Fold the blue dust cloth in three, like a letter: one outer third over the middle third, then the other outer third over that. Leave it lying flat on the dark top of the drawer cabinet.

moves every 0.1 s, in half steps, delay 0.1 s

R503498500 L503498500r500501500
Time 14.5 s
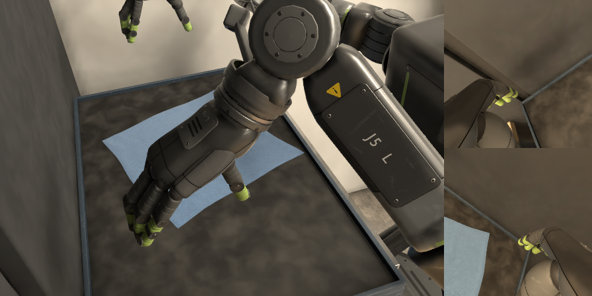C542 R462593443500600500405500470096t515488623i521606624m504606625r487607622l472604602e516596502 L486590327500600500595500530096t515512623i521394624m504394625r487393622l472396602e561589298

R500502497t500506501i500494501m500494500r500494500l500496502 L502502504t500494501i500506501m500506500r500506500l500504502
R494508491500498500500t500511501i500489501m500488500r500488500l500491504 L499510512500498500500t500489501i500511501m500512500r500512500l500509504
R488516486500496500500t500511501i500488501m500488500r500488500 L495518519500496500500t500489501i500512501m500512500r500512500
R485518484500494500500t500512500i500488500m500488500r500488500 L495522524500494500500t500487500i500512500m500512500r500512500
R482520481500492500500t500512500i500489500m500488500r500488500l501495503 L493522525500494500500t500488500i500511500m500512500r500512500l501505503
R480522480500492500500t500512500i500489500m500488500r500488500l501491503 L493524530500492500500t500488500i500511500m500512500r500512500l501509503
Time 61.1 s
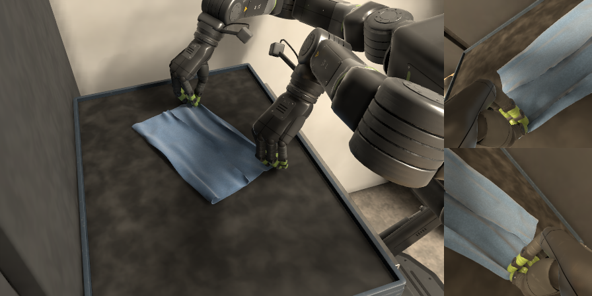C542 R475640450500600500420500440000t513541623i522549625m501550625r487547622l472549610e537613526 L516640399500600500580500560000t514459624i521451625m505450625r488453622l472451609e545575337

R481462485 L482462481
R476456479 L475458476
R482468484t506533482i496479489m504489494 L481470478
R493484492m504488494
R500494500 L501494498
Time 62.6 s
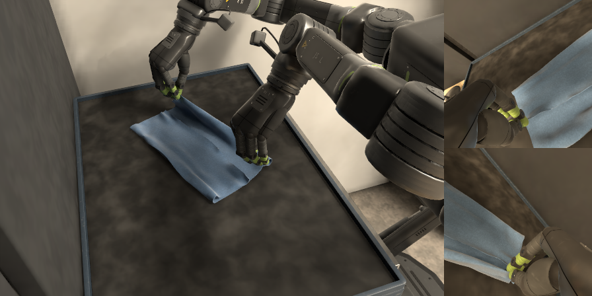C542 R465630442500600500420500440000t515543623i523550625m509552627r487547622l472549610e526613517 L504630390500600500580500560000t512452622i521451625m503451625r488451622l472450609e548573331

R455514463 L447516457t505486494i499510496m501505497
R466526472 L460526467t503494497i500506498m501502499
R476538479 L473538477t502502500i500502500m500500499
R487536488 L485536486t501506500i500499500m500499500
R495520494 L495522494t501504500
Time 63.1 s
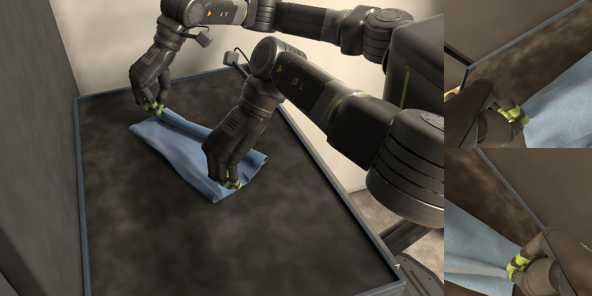C542 R455637435500600500420500440000t515543623i523550625m509552627r487547622l472549610e519615508 L493637382501600500580499560000t513454622i522450626m503450625r488449622l472447609e547578326

Lt501503500i501500500
Lt501501500
Li501498501
hold
hold
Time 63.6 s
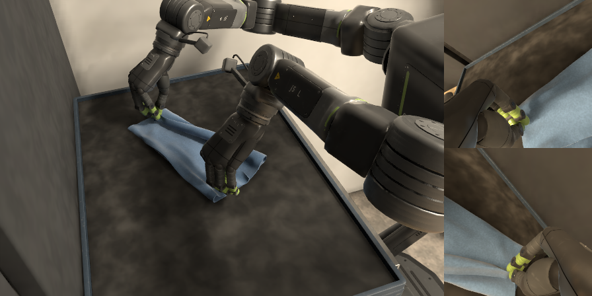C542 R455638435500600500420500440000t515543623i523550625m509552627r487547622l472549610e519616508 L493638382500600500580500560000t512456622i523451625m503449626r488449622l472447609e547579326

L501498498
L501498496
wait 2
L503498500
Lm500501500
R504496498 L503496500i501500500
R507482500 L509480504t500505501i500496501m499497500r500496500l500496500
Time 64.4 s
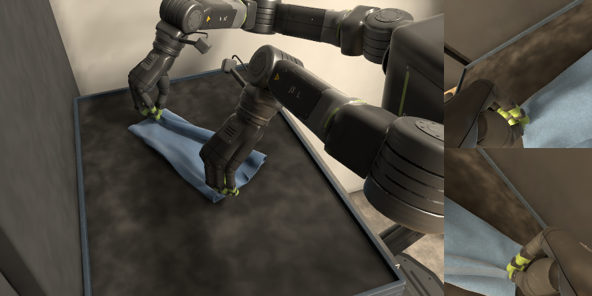C542 R455638435500600500420500440000t515543623i523550625m509552627r487547622l472549610e519616508 L493638381500600500580500560000t513456622i523450626m503449626r488449622l472447609e547579325

R514464505 L517462510t500514502i501488502m500491500r500489500l499492500
R525456514 L531452521499500502500t500520501i500480501m499481502r500485500l500485500
R536462522 L544456531t500517501i500483500m501485500r500489500
R545474529 L555464540t501510500i499489499m501490499r500491500l500491500e506470525
R549484535501502498500 L562472544i498497499m501497499r500494500l501494500e505472529
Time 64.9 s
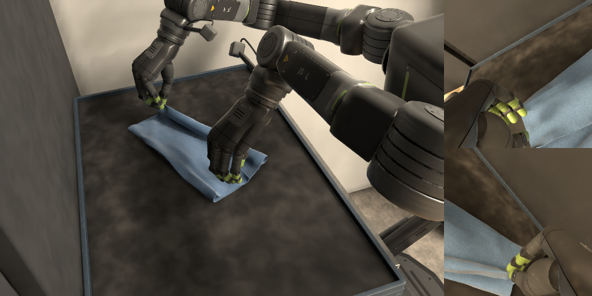C542 R459631437500600500420499440000t515543623i523550625m509552627r487547622l472549610e521613511 L497631385500600499580501560025t513473623i524433627m503433627r488436622l472434609e548575327

R552498537 L565484547r500496500e503476532
R552512537 L566494545t501500501
R549524535 L561506542
R544532528 L554518538t501499501i499501499m500500499e498488536
R533538520 L539530527e497492530
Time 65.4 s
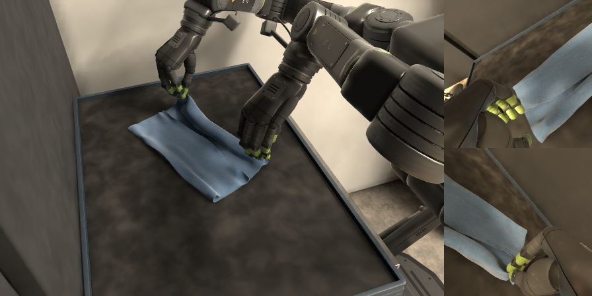C542 R470632446500600500420500440000t515543623i523550625m509553627r487547622l472549610e530613521 L512628396499600499580501560032t514477624i522430626m504430626r488430622l473428609e549569335

R522538514 L527536518
R512526507 L515528506
hold
R504500498
hold
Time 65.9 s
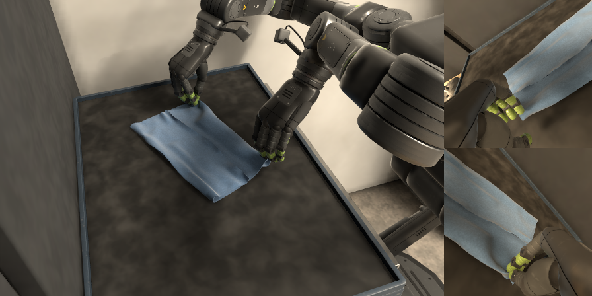C542 R475640450500600500420500440000t515543623i523550625m509553627r487547622l472549610e537614526 L518634401500600499580501560030t515476624i521431625m504430625r488430622l473428609e548569339

hold
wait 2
L488500499t500497500i500502500m500502500r500503500l500503500
L475502496t500495500i500504500m500504500r500506500l500505500
L468504496
L468502496503500500500t500495500i500504500m500504500r500504500l500504500
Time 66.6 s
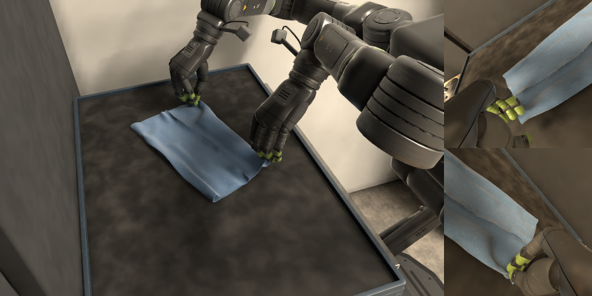C542 R475640450500600500420500440000t515543623i523550625m509553627r487547622l472549610e537614526 L515635401500600499580500560025t515473624i521434625m504433625r488434622l472432609e547571339

L480500497t500497499i500501500m501500500
Lt501486496i500506498m501503499
Lt500499500i501500500m501500500
Lt501490497i500505499m500503499
Lt502485495i500508498m500505499
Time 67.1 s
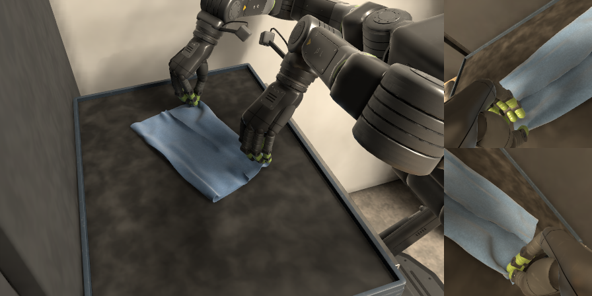C542 R475640450500600500420500440000t515543623i523550625m509553627r487547622l472549610e537614526 L511635400500600501580499560012t515464623i521438624m505436625r488437622l472435609e547572339

L502506497499500502500t500502501i500498501m499499501
L503518492t500499500i500501500m500501500
L503526492t499514504i500495502m500498501
L504526495
L502520497
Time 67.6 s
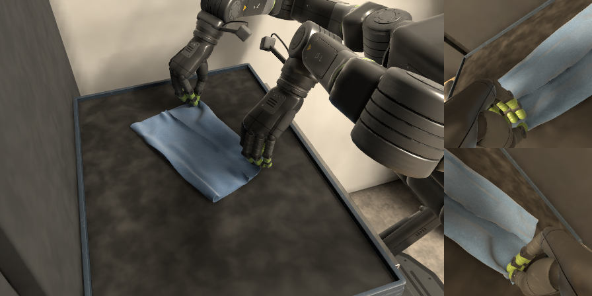C542 R475640450500600500420500440000t515543623i523550625m509553627r487547622l472549610e537614526 L511638399500600500580500560007t516461622i521440624m504438625r488437622l472435609e546573338

L504514498
L504508498t500503501
L504508498
Li500498500m499499501
Lt500501500
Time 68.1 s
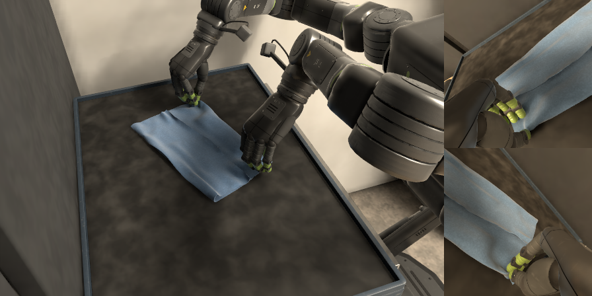C542 R475640450500600500420500440000t515543623i523550625m509553627r487547622l472549610e537614526 L511641399499600500580501560017t515470624i521438625m504438624r488437622l472435609e545574338

hold
Li500498501
Lt500497500i500500501m500501501r500503500l500503500
L501506496t500495500i500503501m500503501r500506500l500505500
L499506494m500504501l500506500
L495506494t500495500i500504500m500504500r500506500l500506500
L495506494t500495500i500505500m500504500r500506500l500506500
L496506492t500495500m500504501r500506500l500506500
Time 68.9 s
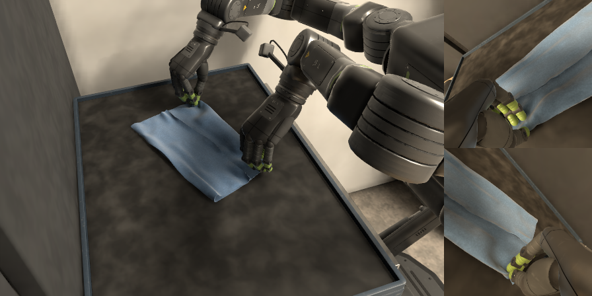C542 R475640450500600500420500440000t515543623i523550625m509553627r487547622l472549610e537614526 L510640399499600500580501560007t515465625i521443625m504443625r488444622l472442609e545574338

L498506493t500493500i500504501m500504501r500506500l500506500
L496506495t500492499i500505500m500504500r500506499l500506500
L498506496498500499500t500491499i500505499m500505500
Lt500492499i500505499m500505500
L501504496t500495499
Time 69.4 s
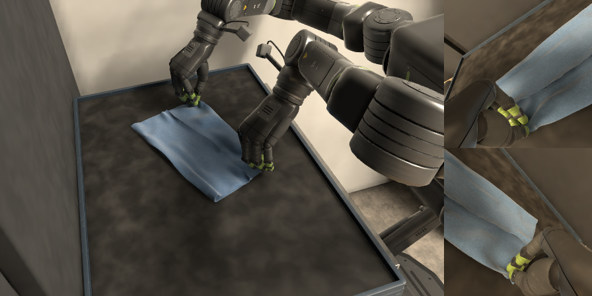C542 R475640450500600500420500440000t515543623i523550625m509553627r487547622l472549610e537614526 L509640398499600500580501560000t515463626i521449626m504449625r487452621l472450610e545575337

Lt501487496i500505498m500501499l501501500
Lt503472489i499512495m501505497
Lt505459481i498519491m501508495
Lt505457478i497521490m501510495
hold
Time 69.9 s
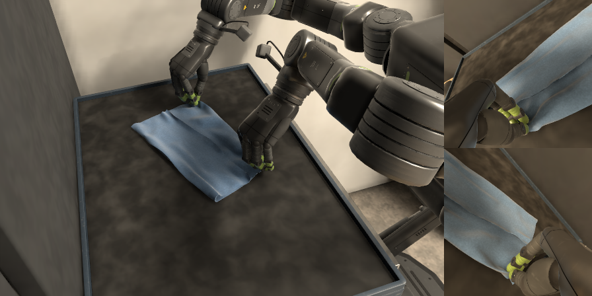C542 R475640450500600500420500440000t515543623i523550625m509553627r487547622l472549610e537614526 L509640398499600500580501560000t515460626i522448626m504452624r488452621l473451610e545575337

hold
L501506498
R501496498 L501504498
R495484496 L500496497501500498500
R489472492500498503500 L496488495
R479462484 L490480490
R477462480 L487476488
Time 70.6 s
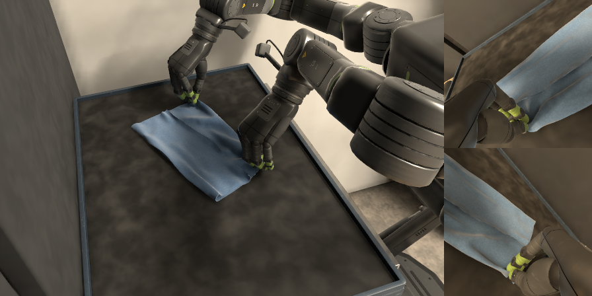C542 R474637449500600500420500440000t515543623i523550625m509553627r487547622l472549610e534613524 L508639397500600500580500560000t515458625i522448626m504451625r488452621l473451610e546574336

R485472484 L491480488t505462479
hold
Lt505468481
Lt506469482
hold
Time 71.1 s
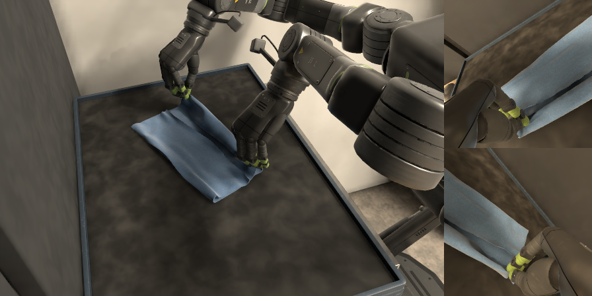C542 R471633447499600500420500439000t515543623i523550625m509553627r487547622l472549610e531613521 L507636396500600500580500560000t513451623i522452625m503450626r488452621l473451610e546573335

hold
hold
hold
R501498498
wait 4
L503498500
hold
R493492490 L496494495
R475482476500502497500 L487484488
R458480463e457492460 L477480480
